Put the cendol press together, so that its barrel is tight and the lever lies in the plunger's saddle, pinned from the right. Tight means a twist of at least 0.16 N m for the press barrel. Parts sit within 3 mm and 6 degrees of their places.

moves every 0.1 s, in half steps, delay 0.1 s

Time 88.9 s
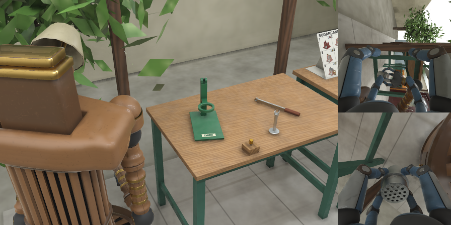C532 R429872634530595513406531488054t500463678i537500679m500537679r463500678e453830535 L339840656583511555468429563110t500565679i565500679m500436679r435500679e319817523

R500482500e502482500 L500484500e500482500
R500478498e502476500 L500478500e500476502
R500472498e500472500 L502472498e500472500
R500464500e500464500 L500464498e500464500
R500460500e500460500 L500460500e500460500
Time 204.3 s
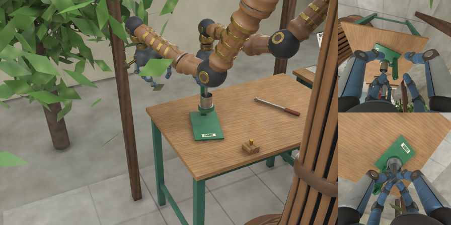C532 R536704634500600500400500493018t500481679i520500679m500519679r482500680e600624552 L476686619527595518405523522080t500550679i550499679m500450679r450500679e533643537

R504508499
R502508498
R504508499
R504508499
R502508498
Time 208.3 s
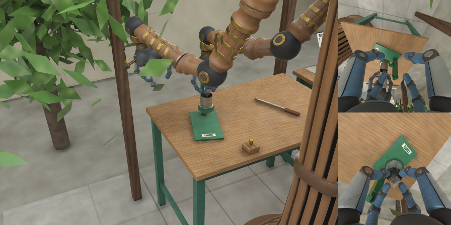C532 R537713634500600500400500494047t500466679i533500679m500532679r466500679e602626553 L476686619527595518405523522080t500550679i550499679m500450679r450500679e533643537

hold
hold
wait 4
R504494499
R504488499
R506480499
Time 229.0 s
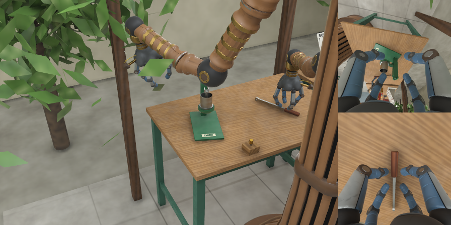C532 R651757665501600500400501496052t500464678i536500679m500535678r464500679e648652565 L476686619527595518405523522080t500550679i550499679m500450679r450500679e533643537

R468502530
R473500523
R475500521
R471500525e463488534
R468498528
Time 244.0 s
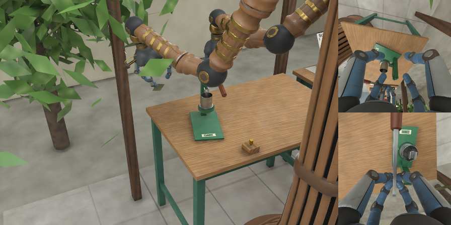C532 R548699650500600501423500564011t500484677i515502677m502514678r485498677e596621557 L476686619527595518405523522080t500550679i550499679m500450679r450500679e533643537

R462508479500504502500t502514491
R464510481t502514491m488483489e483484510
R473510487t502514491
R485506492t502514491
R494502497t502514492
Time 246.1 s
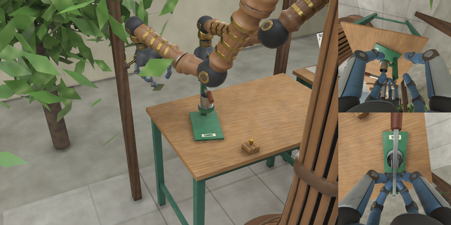C532 R536705645501600496424503565011t500484677i515502677m502514678r485498677e592617561 L476686619527595518405523522080t500550679i550499679m500450679r450500679e533643537

R504504499t502514491
R504504499t502514491
R502502498t502514492
R504502499t502514492
R504502501t502514491
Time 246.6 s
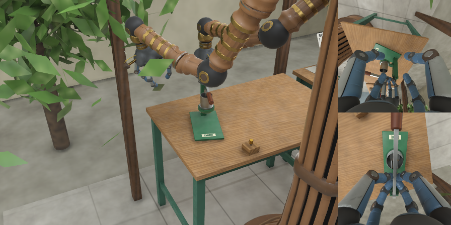C532 R536707645501600496424503565011t500484677i515502677m502514678r485498677e592617561 L476686619527595518405523522080t500550679i550499679m500450679r450500679e533643537

R504504499t502514491
R502504498t502514491
R502504498t502514491
R504502499t502514491
R504502501t502514491
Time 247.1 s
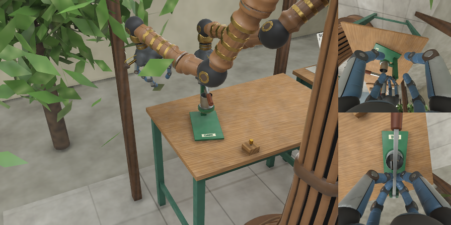C532 R536709645501600496424503565011t500484677i515502677m502514678r485498677e593618562 L476686619527595518405523522080t500550679i550499679m500450679r450500679e533643537

R504502501t502514492
Rt502514492
R504500499t502514491
Rt502514491
R504500499t502514491
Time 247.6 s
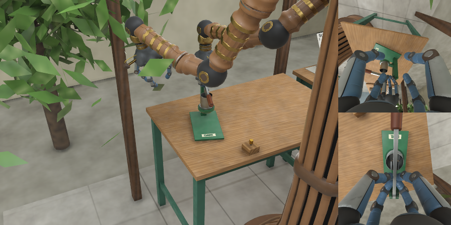C532 R536710645501600496424503565011t500484677i515502677m502514678r485498677e593618562 L476686619527595518405523522080t500550679i550499679m500450679r450500679e533643537

Rt502514491
R504500499t502514491
R502500498t502514491
R502500498t502514492
R504500499t502514492
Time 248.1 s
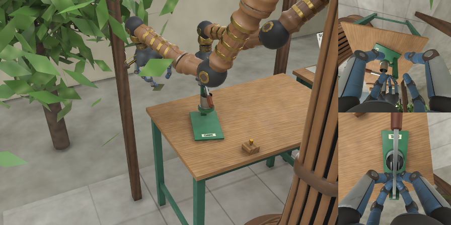C532 R536711645501600496424503565011t500484677i515502677m502514678r485498677e593619563 L476686619527595518405523522080t500550679i550499679m500450679r450500679e533643537

R504500499t502514491
R504500499t502514491
R504500499t502514491
R504500499t502514491
R502502498t502514492
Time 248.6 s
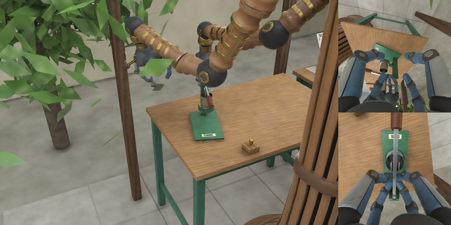C532 R536712645501600496424503565011t500484677i515502677m502514678r485498677e593619563 L476686619527595518405523522080t500550679i550499679m500450679r450500679e533643537

Rt502514492
R504496499t502514492
Rt502514492r514513492
Rt502514491
Rt502514491
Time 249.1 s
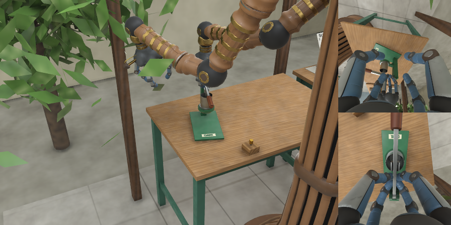C532 R536712645501600496424503565011t500484677i515502677m502514677r485498677e593619563 L476687619527595518405523522080t500550679i550499679m500450679r450500679e533643537

Rt502514491
Rt502514491
Rt502514491
Rt502514491
R502496500t502514491
Rt502514491
R504496501t502514491
R504496501t502514491
Rt502514491
R502496500t502514491
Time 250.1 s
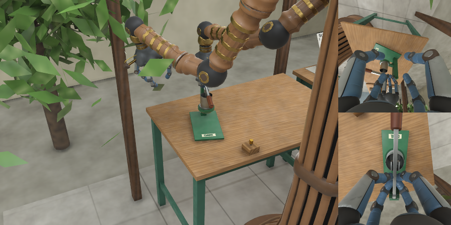C532 R536712645501600496424503565011t500484677i515502677m502514678r485498677e593619563 L476686619527595518405523522080t500550679i550499679m500450679r450500679e533643537

Rt502514491
R504496501t502514491
R504496501t502514491
R504496502t502514491
Rt502514491
R504496499t502514491
Rt502514491
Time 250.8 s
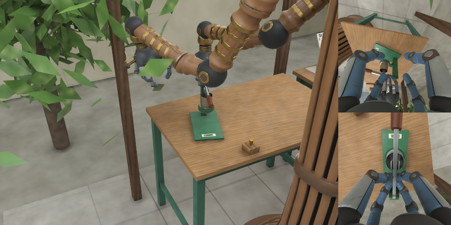C532 R536712646501600496424503565011t500484677i515502677m502514677r485497677e593619564 L476686619527595518405523522080t500550679i550499679m500450679r450500679e533643537

Rt502514491
Rt502514491
Rt502514491
Rt502514491
Rt502514491
R502498498t502514491
Rt502514491
Rt502514491
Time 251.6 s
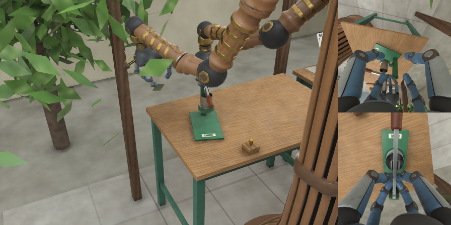C532 R536712645501600496424503565011t500484677i515502677m502514678r485498677e593619564 L476686619527595518405523522080t500550679i550499679m500450679r450500679e533643537

Rt502514491r514513491
Rt502514491
Rt502514491
Rt502514492
Rt502514492
R504498501t502514492
Rt502514491i483488489
R504496499t502514491
Rt502514491
Rt502514492
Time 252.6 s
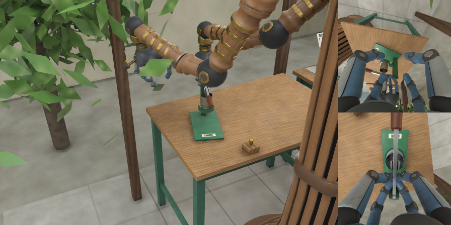C532 R536712646500600496424503565011t500484677i515502677m502514677r485498677e593619564 L476686619527595518405523522080t500550679i550499679m500450679r450500679e533643537

Rt502514492
Rt502514492
Rt502514491
R502498498t502512493i485490491m491485491r512510493
Rt501505498i494496497m496494497r505504498
Rt500499500i501500500m500501500r499500500
Rt500499500
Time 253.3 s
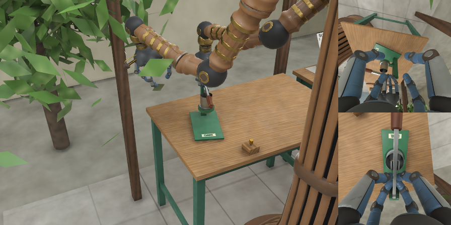C532 R536712645501600496424503565012t500483677i515502678m502515678r485497677e593619564 L476686619527595518405523522080t500550679i550499679m500450679r450500679e533643537

Rt500498500i502499500m499502500r498501500
Rt500498500i502499500m499502500r498501500
Rt500496500i505499500m499505500r495501500
Rt500492500i509498500m498510500r491503501
Rt500492501i508498501r491503502
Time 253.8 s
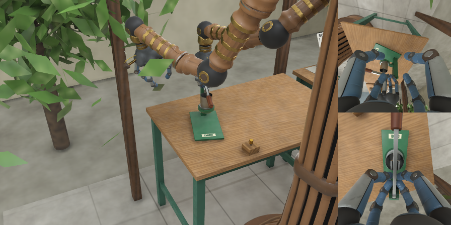C532 R536712645501600496424503565019t500480678i519502678m502518678r482497677e593619564 L476686619527595518405523522080t500550679i550499679m500450679r450500679e533643537

Rt500496501m498506501
hold
hold
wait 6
R504498501
R506498501
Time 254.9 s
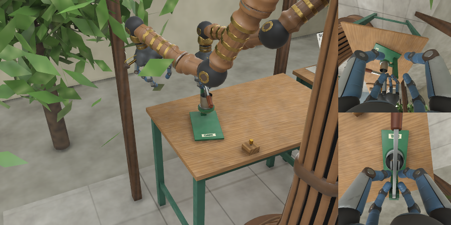C532 R536712645501600496424503565034t500473679i526500679m500526679r473500679e593619564 L476686619527595518405523522080t500550679i550499679m500450679r450500679e533643537

hold
hold
hold
R502494498
R502486498
R502474500
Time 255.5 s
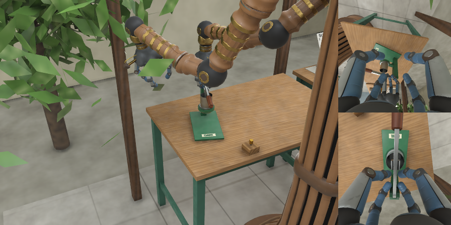C532 R536711646500600496424503565034t500473679i526500679m500526679r473500679e593619564 L476686619527595518405523522080t500550679i550499679m500450679r450500679e533643537

R504464501
R504460501
R504462499
R504472499
R502482500
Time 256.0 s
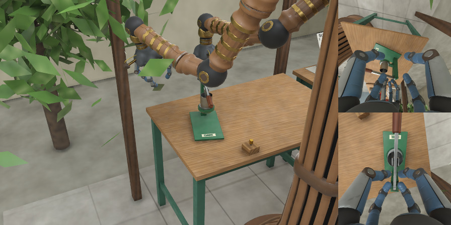C532 R536702646500600496425503566033t500473679i526500679m500526679r473500679e592617561 L476686619527595518405523522080t500550679i550499679m500450679r450500679e533643537

hold
hold
hold
hold
hold
Re514516514
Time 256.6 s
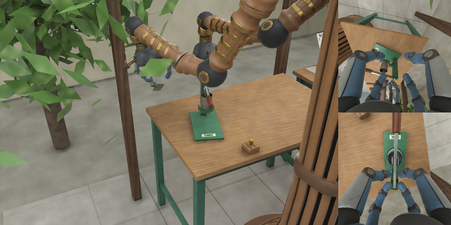C532 R536700646501600496424503565033t500473679i526500679m500526679r473500679e592617561 L476686619527595518405523522080t500550679i550499679m500450679r450500679e533643537

Re527532522
Re529532526
Re529528528
Re527526528
Re527524528
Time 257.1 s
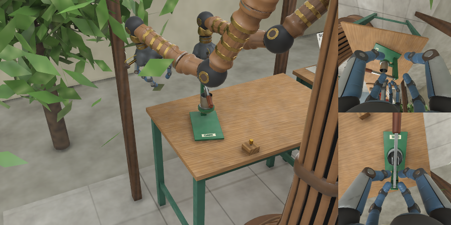C532 R536700646501600496424503565033t500473679i526500679m500526679r473500679e599624565 L476686619527595518405523522080t500550679i550499679m500450679r450500679e533643537

Re525520529
Re525518529
R504498499e523518529
Re523516529
Re520512531
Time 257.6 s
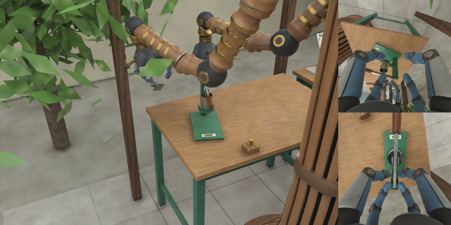C532 R536700646501600496424503565033t500473679i526500679m500526679r473500679e607631571 L476686619527595518405523522080t500550679i550499679m500450679r450500679e533643537

Re520510531
Re518510531
Re518510531
Re516508530
Re515506528
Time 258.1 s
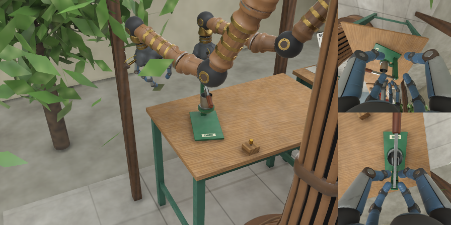C532 R536700646501600496424503565033t500473679i526500679m500526679r473500679e613635578 L476686619527595518405523522080t500550679i550499679m500450679r450500679e533643537

R506498497t500495500i505500500m500505500r496500500e513504522
R511494491t500494500i506500500m500506500r494500500
R522488483t500495500r495500500
R534482468
R546484455
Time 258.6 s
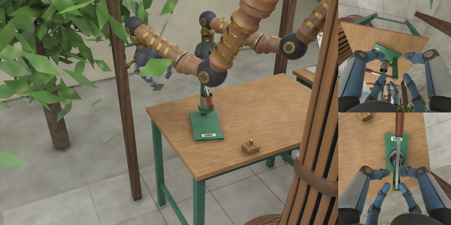C532 R539699643500600496425503566044t500468679i532500679m500532679r468500679e619639581 L476687619527595518405523522080t500550679i550499679m500450679r450500679e533643537

R555486447502500500500
R562492437502502500500
R565500436502502500500
R563506433
R559510433502502498500
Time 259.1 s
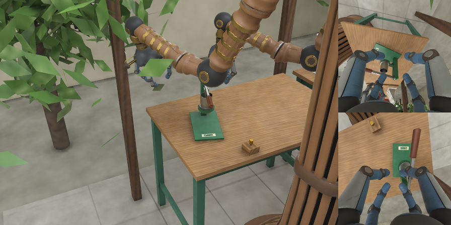C532 R554696627499600499425500566045t500468679i532500679m500532679r468500679e638648573 L476686619527595518405523522080t500550679i550499679m500450679r450500679e533643537

R557516435
R552526436500502500500
R548534438
R544544439
R540552441
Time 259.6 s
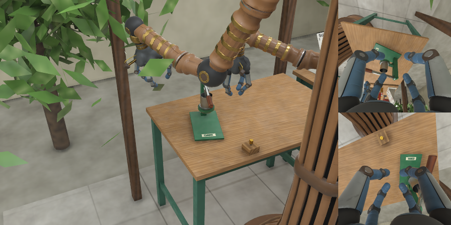C532 R568703609499600501426499567045t500468679i532500679m500532679r468500679e662654570 L476686619527595518405523522080t500550679i550499679m500450679r450500679e533643537

R537556444
R536556442
R538556442
R537556444
R537556444
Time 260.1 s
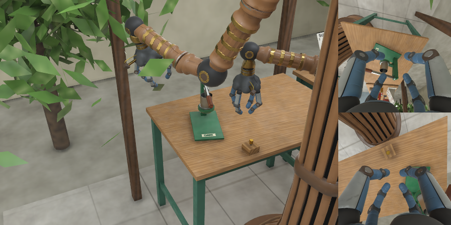C532 R578720593500600501426499567045t500468679i532500679m500532679r468500679e679655571 L476686619527595518405523522080t500550679i550499679m500450679r450500679e533643537

R535558446
R530562455
R522564469
R516562482
R509554491
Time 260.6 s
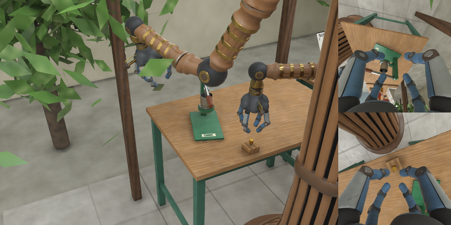C532 R585737581500600500426500567045t500468679i532500679m500532679r468500679e688654571 L476686619527595518405523522080t500550679i550499679m500450679r450500679e533643537

R504536497
R502520498
hold
R502500500
hold
